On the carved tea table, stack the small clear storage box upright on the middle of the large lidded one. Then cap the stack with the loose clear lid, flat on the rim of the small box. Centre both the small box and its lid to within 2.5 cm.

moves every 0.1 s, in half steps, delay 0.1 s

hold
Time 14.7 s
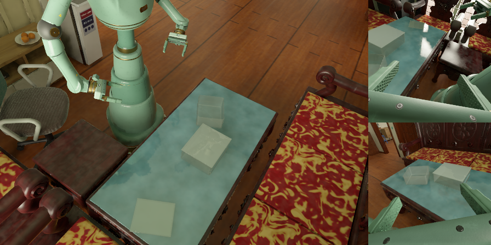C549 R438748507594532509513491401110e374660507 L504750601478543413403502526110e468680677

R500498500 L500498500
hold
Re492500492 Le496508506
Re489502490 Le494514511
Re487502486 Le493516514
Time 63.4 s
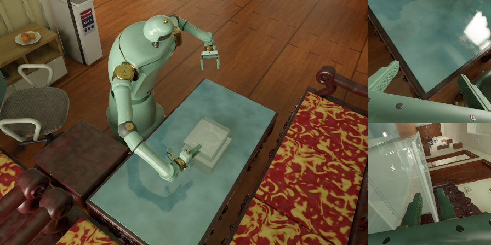C549 R544786452573500569500400500028e452760458 L574808642514571431402500480110e502757710

R482498474
R480498470
R481498473
R488498483
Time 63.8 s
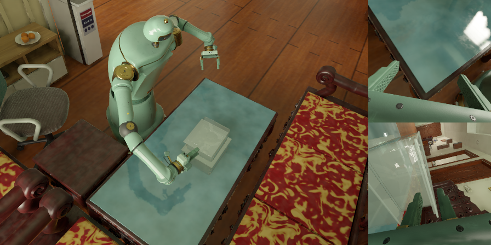C549 R540786446573500569500400500028e454761458 L574808642514571431402500480110e502757710

hold
hold
hold
R500496500501500498472
R500492500
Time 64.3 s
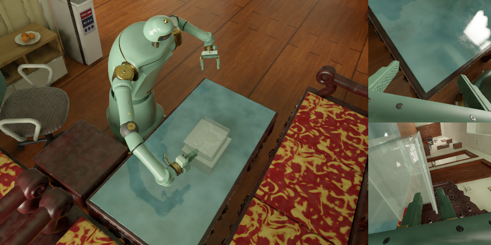C549 R540786445573500569500400500028e454761458 L574808642514571431402500480110e502757710

R500492500
R499492502
R503496510
R510498517
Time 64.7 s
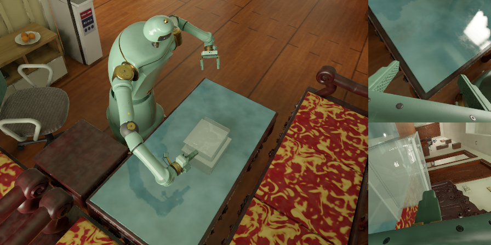C549 R540785445573499569500400499000e454761458 L574808642514571431402500480110e502757710

R513498522
R513498522
R511498521
R511498521
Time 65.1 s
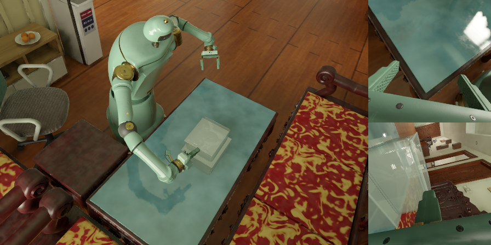C549 R543785450573499569500400499000e452760457 L574808642514571431402500480110e502757710

R511498521
R511498518
R506498512
hold
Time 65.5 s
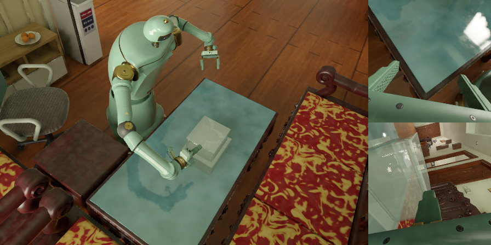C549 R545784454573499569500400499000e451760457 L574808642514571431402500480110e502757710

R499500502
hold
R497498498
R484494485
R469488471500500500540
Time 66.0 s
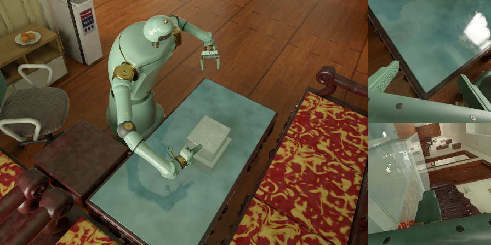C549 R545784454573499569500400499000e451759457 L574808642514571431402500480110e502757710

R461476465500500500540
R457464460500500500540
R456454459500500500540
R456450462498498499540
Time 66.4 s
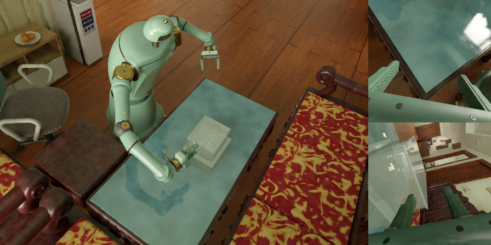C549 R536779446573500568500400499069e446756456 L574808642514571431402500480110e502757710

R473468477498498499530
R490488493500500500500
hold
hold
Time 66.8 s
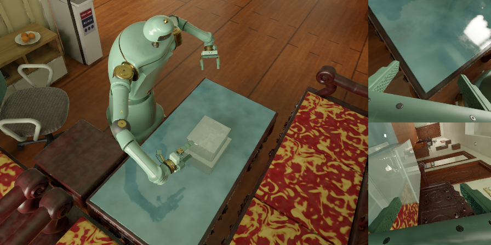C549 R532773441573500569500400500110e445754455 L574808642514571431402500480110e502757710

hold
hold
hold
hold
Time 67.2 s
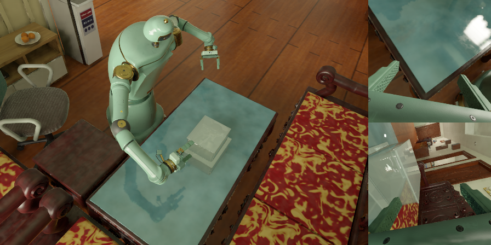C549 R532773441573500569500400500110e445754455 L574808642514571431402500480110e502757710

hold
hold
hold
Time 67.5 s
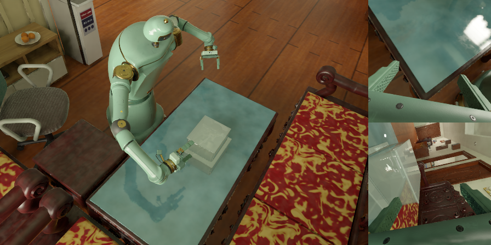C549 R532773441573500569500400500110e445754455 L574808642514571431402500480110e502757710

hold
hold
hold
hold
hold
R500498500
done
